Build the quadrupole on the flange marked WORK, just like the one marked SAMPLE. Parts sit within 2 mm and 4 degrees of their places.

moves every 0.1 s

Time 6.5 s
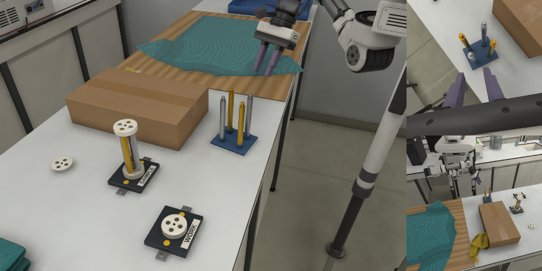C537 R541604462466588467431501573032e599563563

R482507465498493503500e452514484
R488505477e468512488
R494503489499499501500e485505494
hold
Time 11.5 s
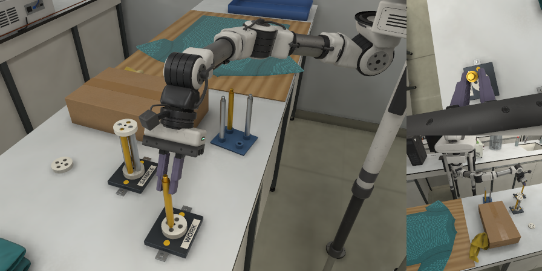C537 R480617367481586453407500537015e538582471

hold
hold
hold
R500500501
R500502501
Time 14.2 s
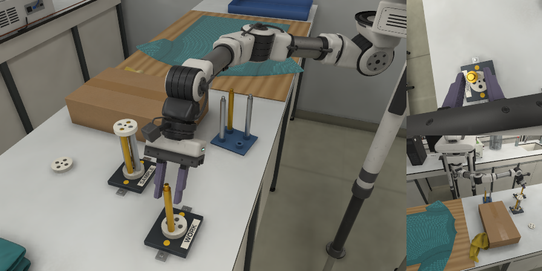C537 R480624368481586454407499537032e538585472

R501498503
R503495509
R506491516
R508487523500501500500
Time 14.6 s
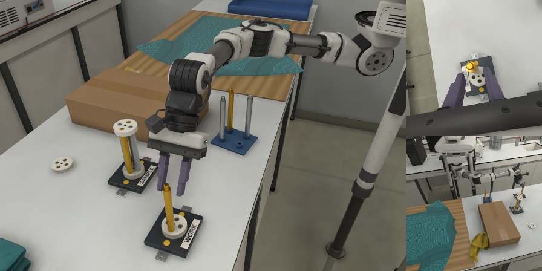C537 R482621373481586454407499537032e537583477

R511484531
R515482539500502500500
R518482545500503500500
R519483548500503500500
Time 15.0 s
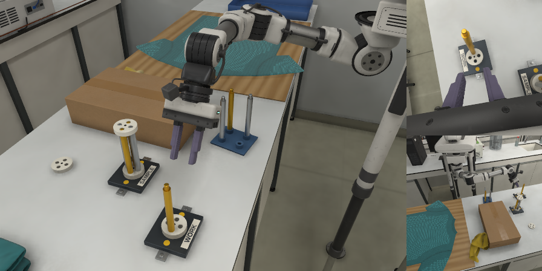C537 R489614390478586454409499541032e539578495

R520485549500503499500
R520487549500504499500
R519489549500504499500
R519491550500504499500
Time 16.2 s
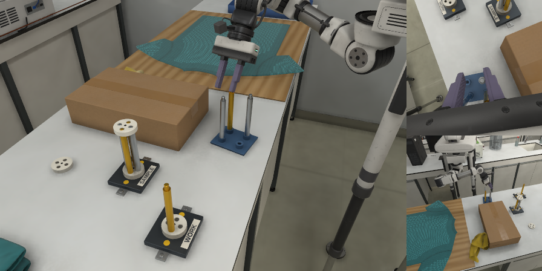C537 R516608452471586457417500556032e572576553

R515505539501502500500
R511504528
R506502515
R502501506
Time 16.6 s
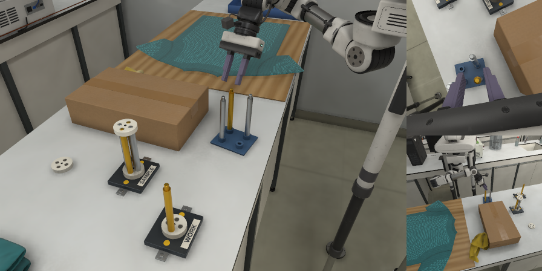C537 R520609462471586458418500557032e582580561

hold
hold
R498506497
R496512494
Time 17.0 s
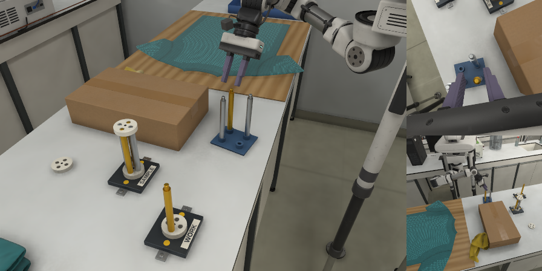C537 R520611461471586459418500557032e582580561

R494519491
R493522489
R493524488e488512495
R493524488
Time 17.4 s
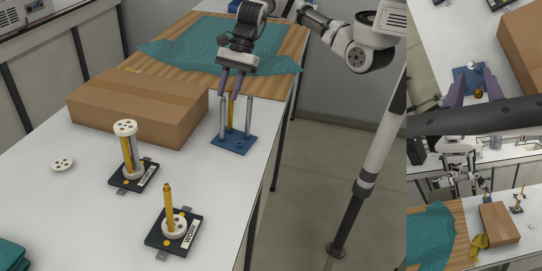C537 R517620457471586458418500557032e578584559

R494520491
R495513494
R497507497
hold
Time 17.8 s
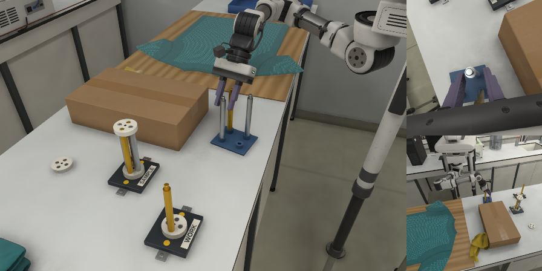C537 R515625454471586459418500557032e575586557

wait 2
R500499500500500500468
hold
R500500500
hold
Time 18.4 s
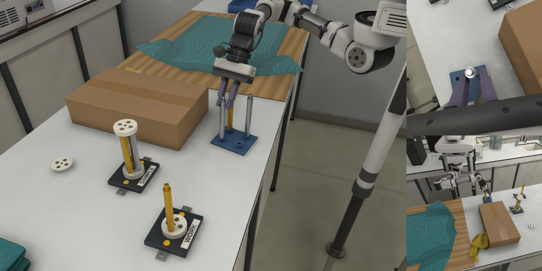C537 R515625454471586459418500557016e575586557

hold
hold
R500496500
R500490500
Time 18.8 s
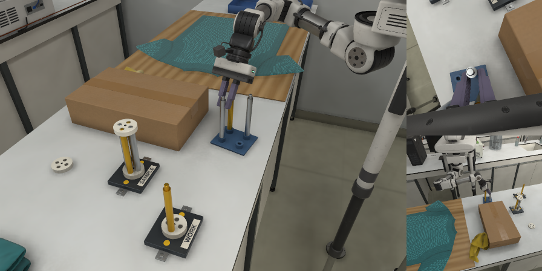C537 R515624454471586458418500557015e575586557

R500481499
R499475497
R498474491
R495480482500499500500
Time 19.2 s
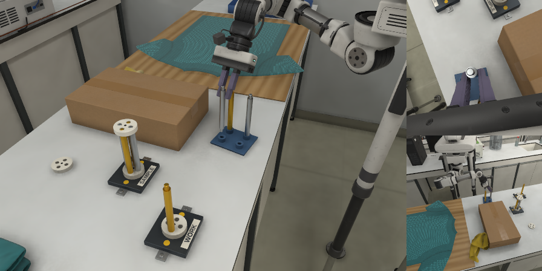C537 R515616453471586459418500557015e573581555

R492487470500498500500
R489494458500497500500
R488498450500496500500
R487499447499495501500
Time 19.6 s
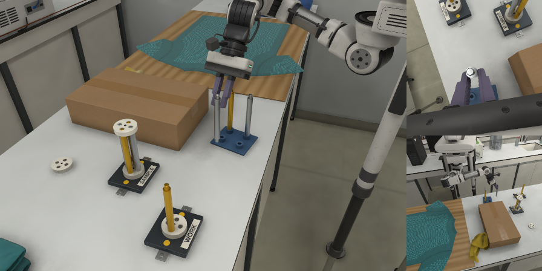C537 R509613434474587458415500552015e561576543

R486499446499494501500
R485500446500494501500
R485501446500495500500
R485501446499495500500
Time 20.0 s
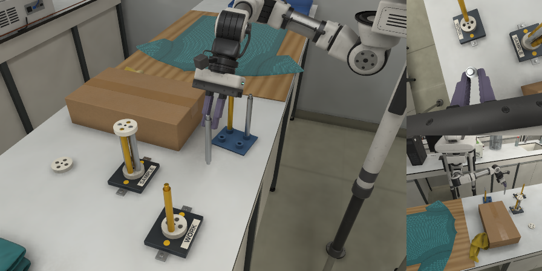C537 R502613411477587456411500545015e548575523

R484501447499495501500
R483502447500495501500
R483503447500496500500
R482505447500496500500
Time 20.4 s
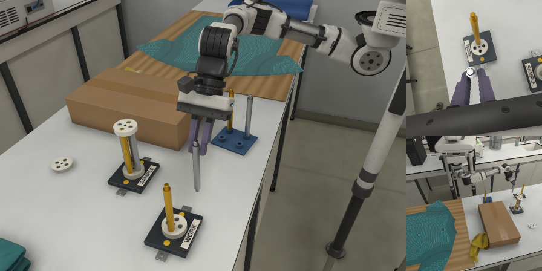C537 R495614389481587454408500539015e540576501

R482507452
R483508460499499501500
R486507470
R489506480
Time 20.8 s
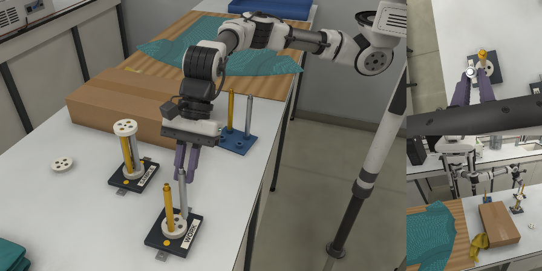C537 R488617373481587454407500537015e538580482

R492504489
hold
hold
hold
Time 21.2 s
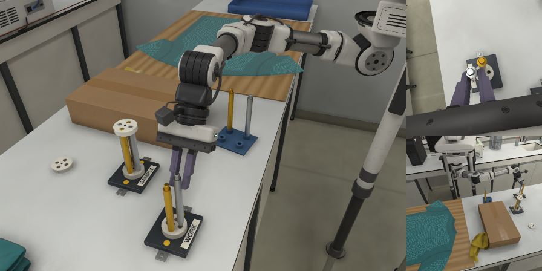C537 R486618372481586453407499537015e538581479

R500500500
R499501500
R499502500
R499503501501500500500
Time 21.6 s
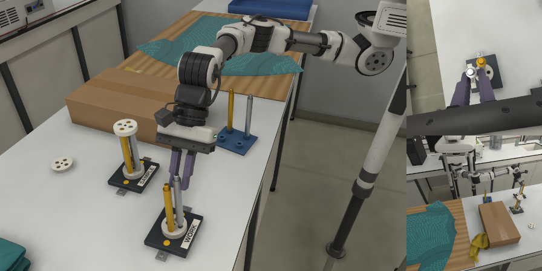C537 R486619371481586453407499537015e538581479

R499504501
R499504500500500500500
R500505500
R500505501
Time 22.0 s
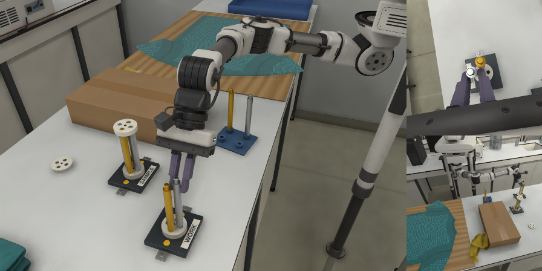C537 R486621372481587454407499537015e537582478

R500505501
R500505500
R500504500
R500503500
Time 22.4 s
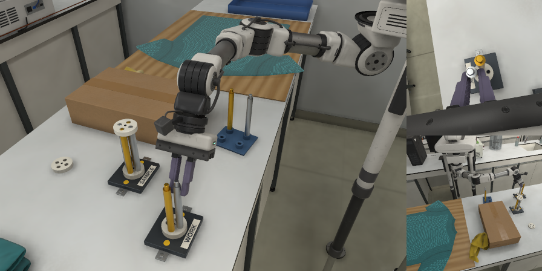C537 R486623372481587454407499537015e537583479

R500502500
hold
hold
R500501500500500500517
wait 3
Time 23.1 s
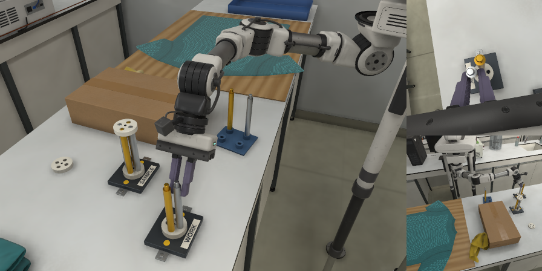C537 R486623372481587454407499537020e537583479

hold
hold
R501498503
R503495509
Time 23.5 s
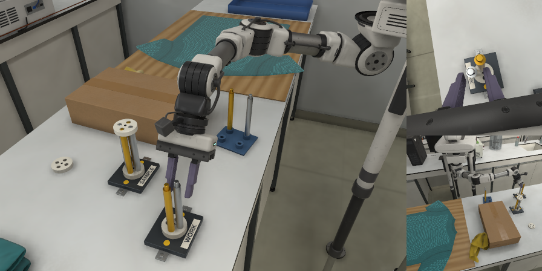C537 R486624372481587454407499537032e537583479

R506491517
R510487525
R515484533
R520482540500501500500
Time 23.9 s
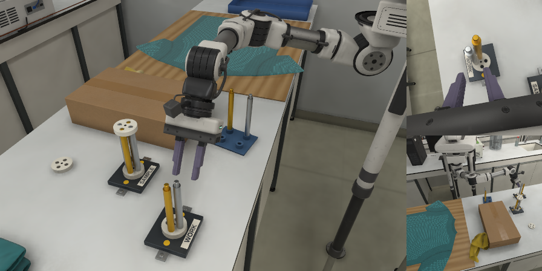C537 R490619382480586454407499538032e538580491

R524482546e508490549
R526484548500501499500e511492550
R526486548500502499500e514492549
R526487548e517493548
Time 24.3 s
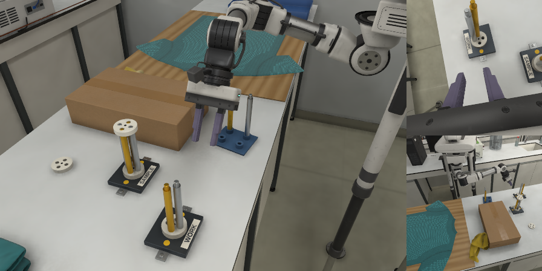C537 R501612401479586454408499540032e543575512

R527489549501502499500
R527491550501502499500
R527493550500502499500
R527495549500502499500
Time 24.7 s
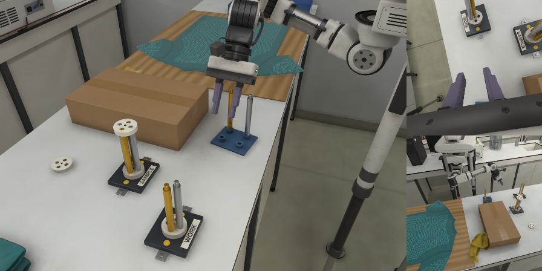C537 R512608419478587455409499542032e554574532

R528497549
R528498550500502499500
R527500551
R527502550501501499500e539516540
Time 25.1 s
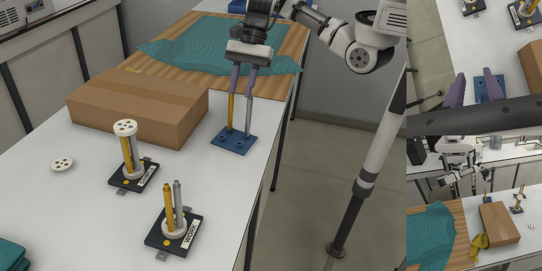C537 R525607442477586455411500545032e569576551

R527504548501501499500e541519537
R525505546e543520534
R521504539500501500500e539518527
R515503528e528515517
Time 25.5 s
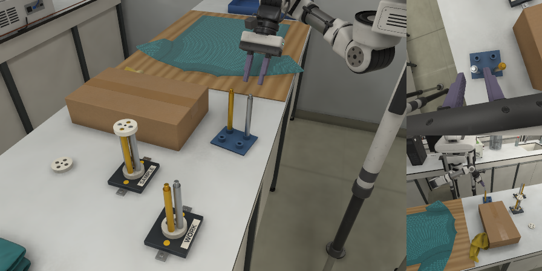C537 R535608459477587456411500546032e587584564

R509503516
hold
hold
hold
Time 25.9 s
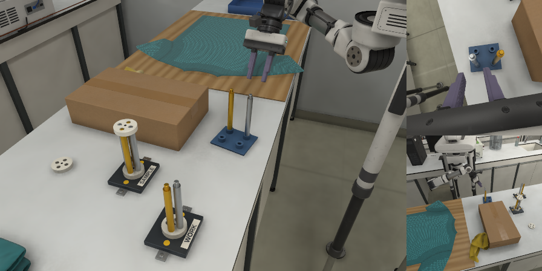C537 R539609464476587456412500547032e591587567

hold
R498506498
R497512494
R496518491
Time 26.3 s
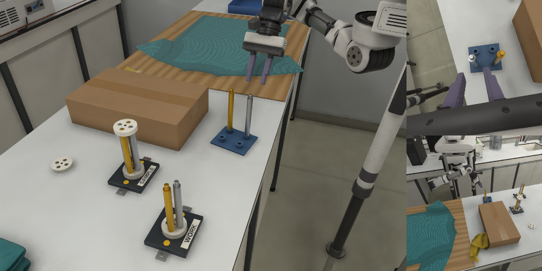C537 R538611463477587456412500547032e590588566

R494523489
R494525487
R494524488
R495519490
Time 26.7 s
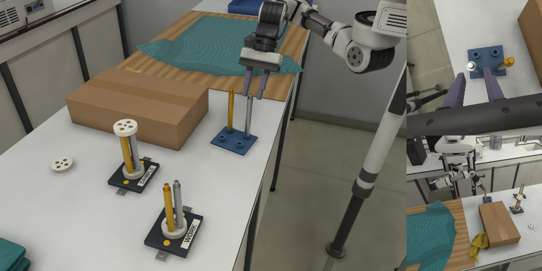C537 R535621458477587456412500547032e586590565

R497514493
R499507496
hold
hold
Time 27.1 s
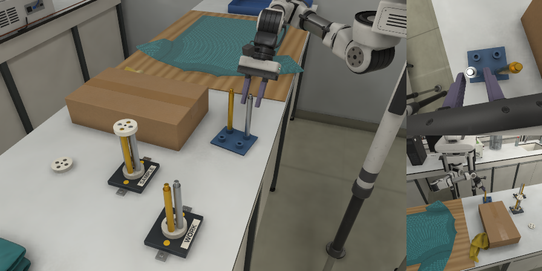C537 R535625456477587456412500547032e584591564

R500500500501500500468
hold
R500500500500500500500
hold
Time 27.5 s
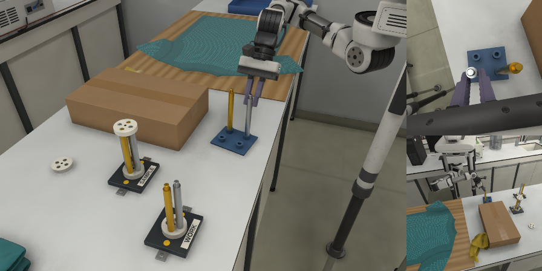C537 R535625456477587457412500547016e583591563

hold
hold
R500499500
R500493500
R499485500
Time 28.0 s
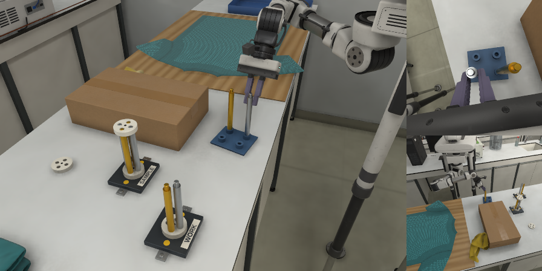C537 R535623456477587456412500547015e583590563

R499478499
R497475496
R491477488
R484483479500499500500
